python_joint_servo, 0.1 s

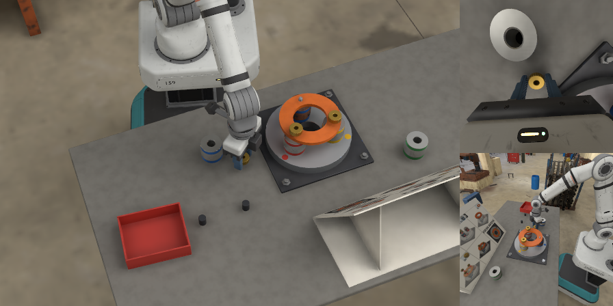R joints -17 22 110 0 47 -40, 527 141 6, 0 0 -100, -84 55 0, 37. Torso joints 353. Camera 1563 77 1559, -56 2 -83, 7 100 -2
arm.servo_j([-0.294, 0.392, 1.916, 0.001, 0.828, -0.697])
arm.gripper.move(0.037)
torso.move(0.353)

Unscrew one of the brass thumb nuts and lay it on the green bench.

arm.servo_j([-0.293, 0.392, 1.918, 0.001, 0.827, -0.698])
arm.gripper.move(0.046)
